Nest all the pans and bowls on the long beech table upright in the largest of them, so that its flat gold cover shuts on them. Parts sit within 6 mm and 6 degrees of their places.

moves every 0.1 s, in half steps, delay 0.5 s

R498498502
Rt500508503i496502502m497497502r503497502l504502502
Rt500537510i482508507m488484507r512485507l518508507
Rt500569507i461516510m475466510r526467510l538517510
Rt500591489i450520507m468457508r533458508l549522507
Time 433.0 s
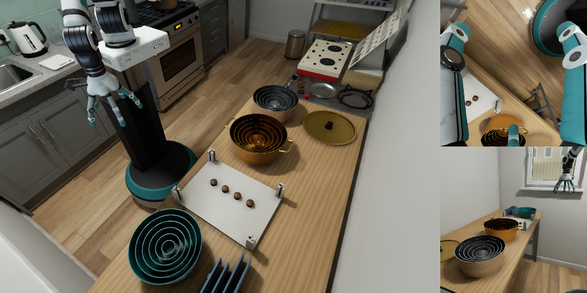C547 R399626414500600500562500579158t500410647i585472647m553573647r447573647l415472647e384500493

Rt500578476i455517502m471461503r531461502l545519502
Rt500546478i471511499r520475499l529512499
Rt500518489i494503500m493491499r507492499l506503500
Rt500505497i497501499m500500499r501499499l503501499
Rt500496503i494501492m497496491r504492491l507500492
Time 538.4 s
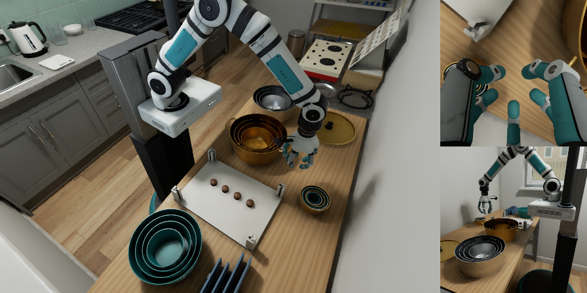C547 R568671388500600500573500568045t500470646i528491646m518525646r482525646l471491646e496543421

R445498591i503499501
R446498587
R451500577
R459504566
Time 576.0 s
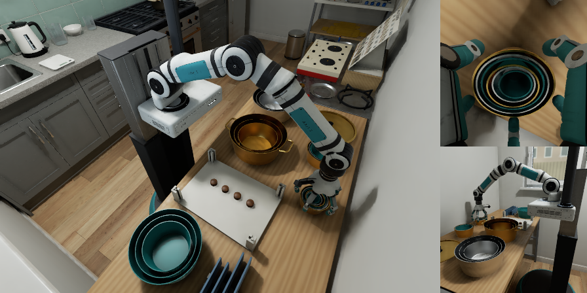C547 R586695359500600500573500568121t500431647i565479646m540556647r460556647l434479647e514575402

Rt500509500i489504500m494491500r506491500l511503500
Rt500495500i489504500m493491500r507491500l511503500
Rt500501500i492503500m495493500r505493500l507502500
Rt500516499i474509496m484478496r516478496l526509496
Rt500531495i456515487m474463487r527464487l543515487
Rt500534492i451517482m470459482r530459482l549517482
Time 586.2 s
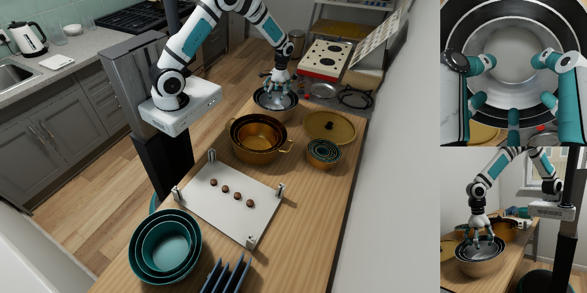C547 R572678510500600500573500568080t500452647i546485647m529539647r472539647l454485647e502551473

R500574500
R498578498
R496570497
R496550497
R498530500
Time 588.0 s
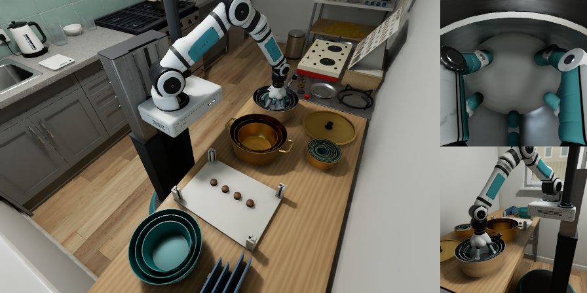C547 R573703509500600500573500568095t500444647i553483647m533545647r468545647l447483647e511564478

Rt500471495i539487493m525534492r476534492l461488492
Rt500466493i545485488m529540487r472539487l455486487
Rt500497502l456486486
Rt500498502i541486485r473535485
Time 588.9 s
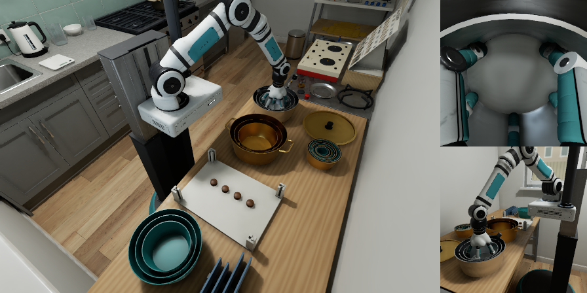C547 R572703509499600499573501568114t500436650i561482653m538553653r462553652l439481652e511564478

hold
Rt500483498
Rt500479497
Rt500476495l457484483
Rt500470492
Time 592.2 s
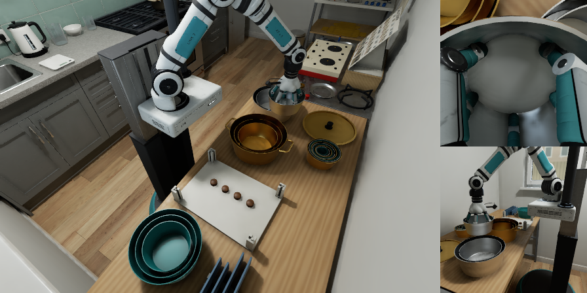C547 R576670474500600501573499568115t500436650i561481653m538553653r461554652l438481654e499543457

R505498391
R505498391
R507496392
R509496392
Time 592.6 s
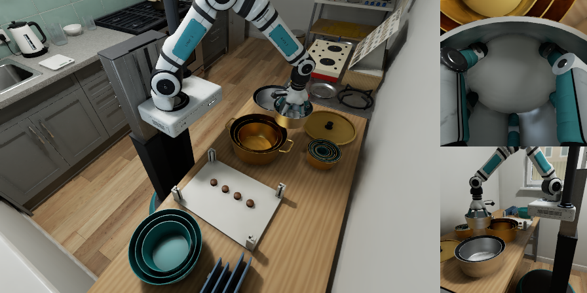C547 R578670451500600501573500568115t500436650i561481653m538553653r461554652l438481654e499542447

R507496392
R507496392
R507496392
R507496394
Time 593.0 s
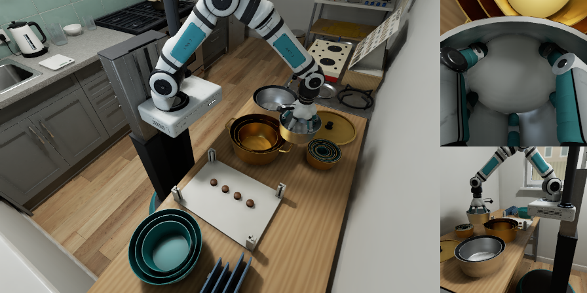C547 R581670427500600501573500568115t500436650i561481653m538553653r461554652l438481654e501544438

R507496394
R505498391
R507498390
R507502394
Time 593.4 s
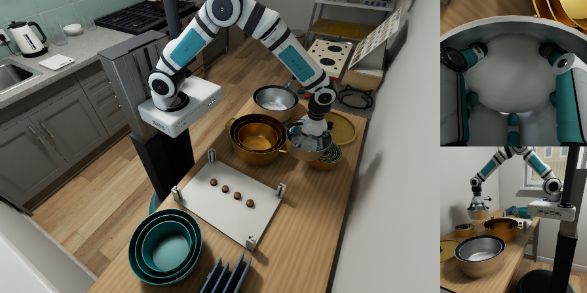C547 R583670403500600501573500568115t500435650i561481653m539553653r461554652l438480654e503547428

R505526406
R504554422
R501580454
R499594482
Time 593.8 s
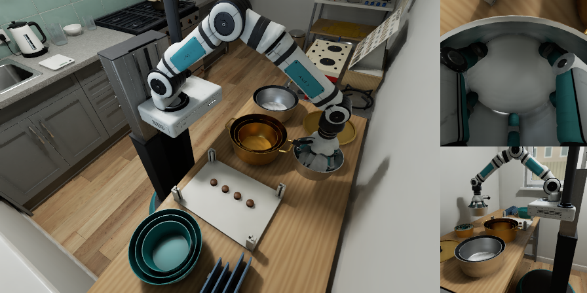C547 R585670380500600500573500568115t500435650i561481653m539553653r461554652l438480654e505553417

R496592497
R496578501
R498554502
R498536502
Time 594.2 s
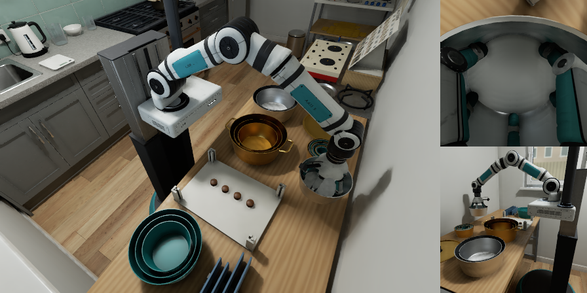C547 R587679361500600501573500568115t500435650i561481653m539553653r461554652l438480654e510564407

R498524502
R496520501
R498508500
hold
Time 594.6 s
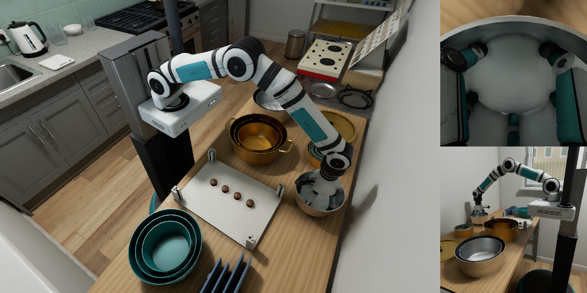C547 R587698360500600500573500568115t500435650i561481653m539553653r461554652l438480654e514575403

hold
Rt500496497i519494494m510515494r490513494l481493493
Rt500499497i515495493m508512494r493510494l484494493
Rt500502497i512496494m506509494r494507494l488495493
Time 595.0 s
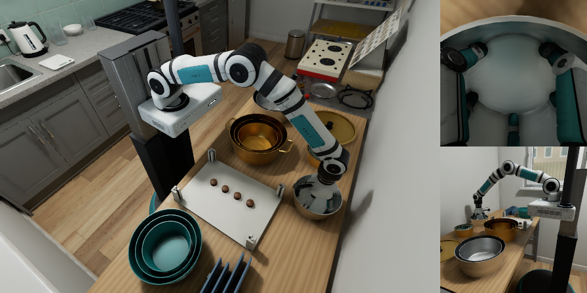C547 R587703360500600500573500568115t500435650i561481653m539553653r461554652l438480654e516580402

Rt500505499i510496495m505507495r495506496l490496495
Rt500500499i509497496m504506496r496505497l491497496
Rt500500499i506498497m503504497r498503498l493498497
Rt500502500i504498498m501502498r499500498l496499497
Rt500502500i501499499m500500499r501498499l499500498
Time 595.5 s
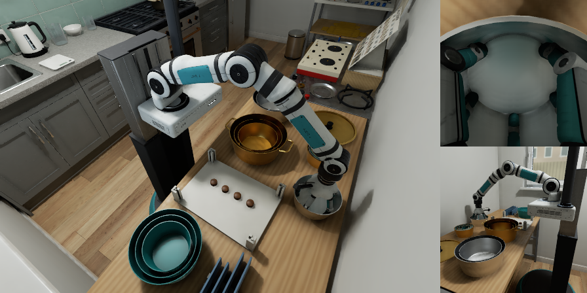C547 R587703360499600500573500568112t500436648i559481652m538552652r462552651l439480652e516580402

Ri499500499m498499499r502497499l501501498
Rt500506499i492502498m495493499r505493499l507503498
Rt500517497i477507495m485480496r514481496l522508496
R496484499t500528493i463512488m477468489r522469489l537512489
R496454499t500535487i456514479m473463479r527463480l544514480
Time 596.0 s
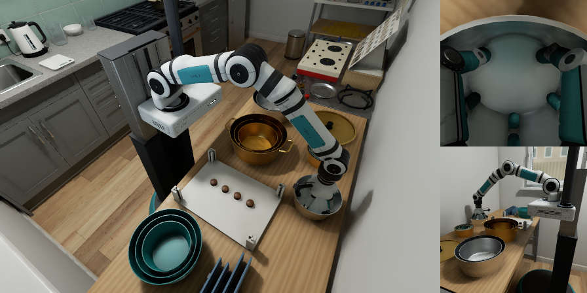C547 R587704360500600500573500568101t500442647i554483648m535547647r465548647l444481648e516580402

R498504500t500494502i509497503m505507503r495507503l491497503
Rt500486506i520494510m512517509r488516509l480494509
Rt500488507i519494511m511515511r489514510l483494510
Rt500514497i487504496m491488495r509487495l515505495
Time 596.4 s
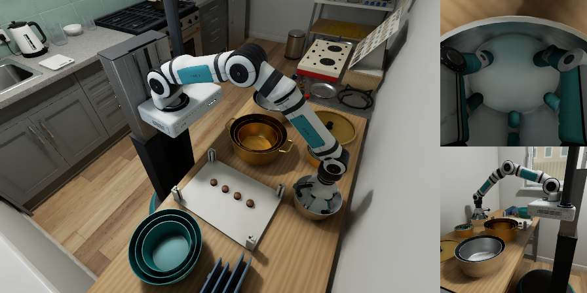C547 R587703360500600500573500568084t500450646i546485646m529540646r471541646l452485646e516580402

Rt500529488i466511481m478470481r522470481l536511481
R496490501t500495501i508497502m505506502r496506502l493498502
R494466501t500484505r488517507
R494436501
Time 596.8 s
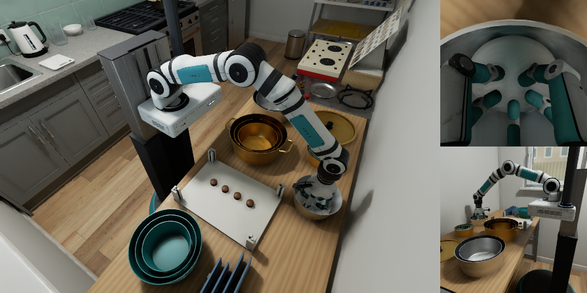C547 R587704360500600500573500568052t500462644i529490643m519526643r481526643l469490643e516580402

R494408501
R488398498
R469402491i501500500m501502500
R444420483
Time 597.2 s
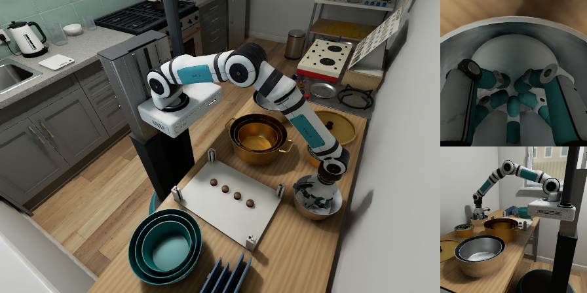C547 R587703360500600500573500568017t500479639i514495636m508511636r491511636l486495636e516579402

R419452475
R401480470
R396494467
R396496467
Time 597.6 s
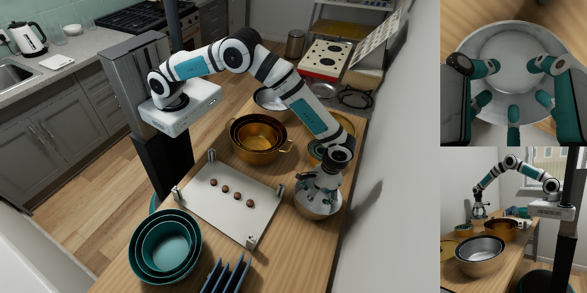C547 R586685360500600500573500568065t500459646i539487647m524533647r476533646l461488646e511568404

R394498467
R394498467
R394498467
R396498467
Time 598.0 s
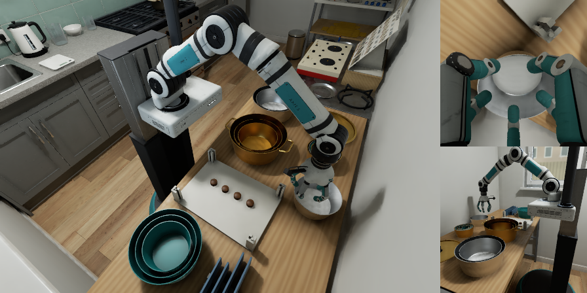C547 R570674355500600500573500568067t500459647i539487646m525534647r476533647l461487646e500555404

R395498469
R395498469
R393500469
R394498467
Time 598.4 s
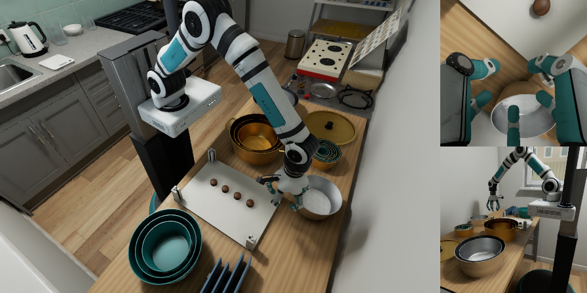C547 R548674348501600500573500568067t500459647i539487646m525534647r476533647l461487646e489548402

R396498467
R395498469
R395500469
R395498469
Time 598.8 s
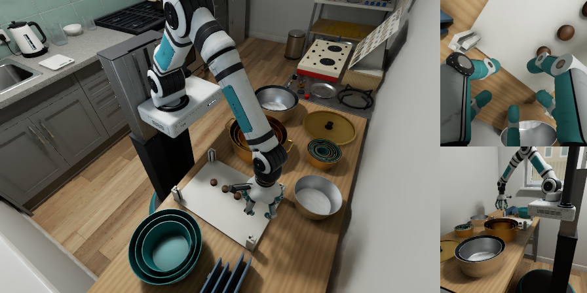C547 R526674341501600500573499568067t500459647i539487646m525534647r476533647l461487646e479543400

R396498467
R395498469
R395500469
R395498469
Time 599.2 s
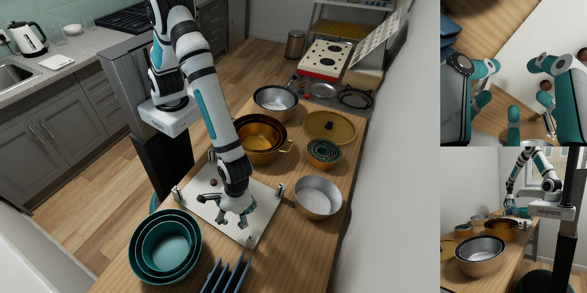C547 R503674333501600500573499568067t500459647i539487646m525534647r476533647l461487646e469540398

R395498469
R399500470
R411504474
R430512481
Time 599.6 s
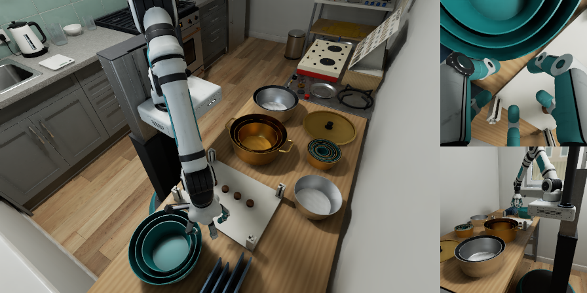C547 R481674326501600500573499568067t500459647i539487646m525534647r476533647l461487646e460540395

R459520490
R482524497
hold
R500502502
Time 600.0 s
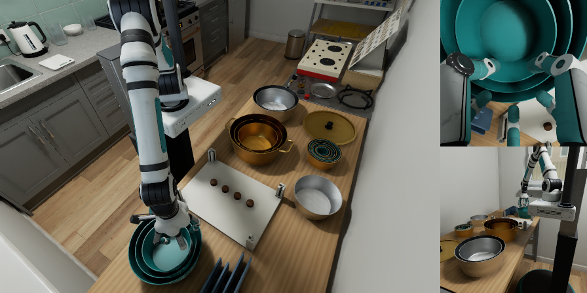C547 R459674319501600500573499568067t500459647i539487646m525534647r476533647l461487646e451541392

hold
hold
hold
hold
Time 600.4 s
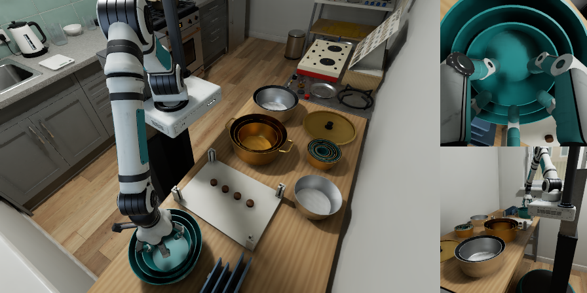C547 R448678316500600501573499568067t500459647i539487646m525534647r476533647l461487646e447544388

R502498502
hold
R501498504
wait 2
R500516502
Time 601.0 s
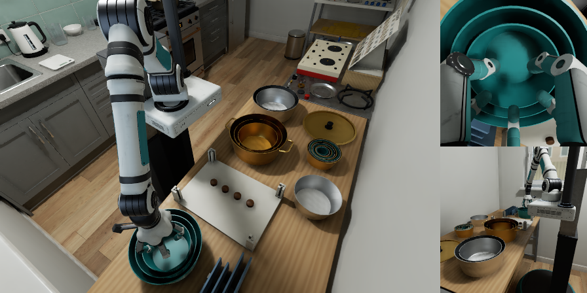C547 R448679316500600500573500568067t500459647i539487646m525534647r476533647l461487646e447544387

R500536502
R500558500
R500568500
R500568500
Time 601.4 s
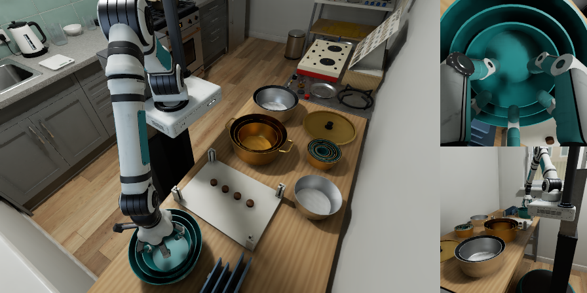C547 R449679316500600500573500568067t500459647i539487646m525534647r476533647l461487646e447544387

R500560500
R500544502
R500526502
R500510502
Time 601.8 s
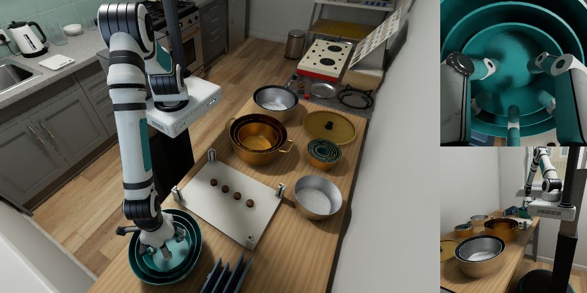C547 R449686316500600501573500568067t500459647i539487646m525534647r476533647l461487646e447548383

hold
hold
hold
Rt500498500i502499500m501501500r499502500l498499500
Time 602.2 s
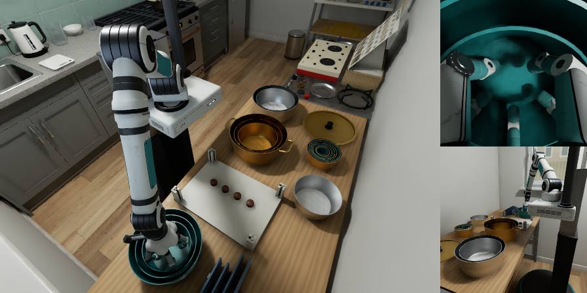C547 R449700316500600501573499568067t500459647i539487646m525534647r476533647l461487646e447555376

Rt500495500i505498500m503504500r497505500l495498500
Rt500491500i508497500m505507500r495507500l492497500
Rt500490500i510497500m506509500r494509500l490497500
Rt500489500i511497500m507509500r493509500l489496500
Rt500486500i514496500m508511500r490513500l488496500
Rt500480499i519494499m511515499r487517499l486495500
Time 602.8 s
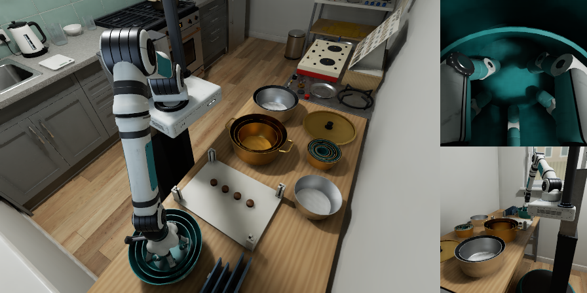C547 R449701315500600500573500568067t500458647i540487646m525534647r476533647l461487646e447556375

R499502504t500477498i524492498m514520498r484522497l480493499
Rt500474497i530490497m518526497r480527496l474491498
Rt500470495i537489495m522532495r476534494l468489496
Rt500466493i544487492m526539492r472540491l461487494
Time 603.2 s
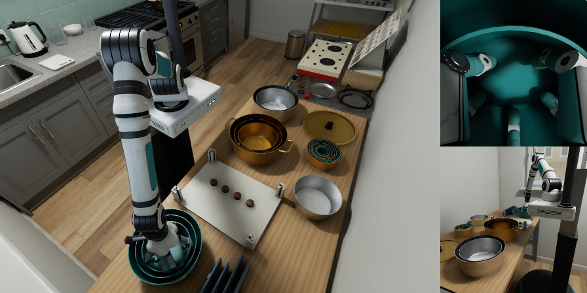C547 R449701315500600500573500568082t500451647i547485647m529540647r472539647l451484647e447556375

Rt500475496i548486489m529542489r470543487l458486491
Rt500491501l459486491
Rt500490500r471542486
Rt500486499i545485487r470540486l460484489
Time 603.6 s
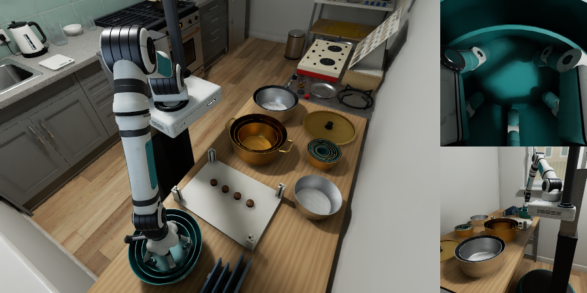C547 R449701315500600499573501568093t500439648i550483648m531541648r469541648l448484648e447556376

Rt500478497i544482486m526535487r471537486l460481488
Rt500473495m526534487l461480488
Rt500470494i544482486
Rt500470493
hold
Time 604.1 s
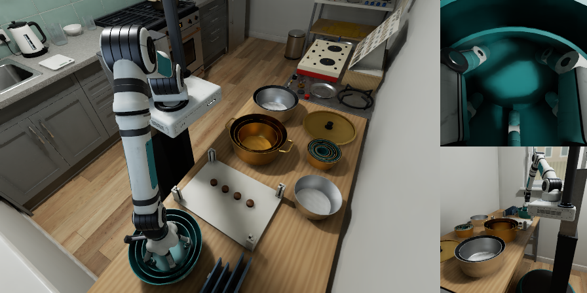C547 R449700315499600499573502568101t500440650i554485651m534548651r467547650l444486651e447555376

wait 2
R499498504
R499488504
R500474502
R500462502
R500462502
R500470502
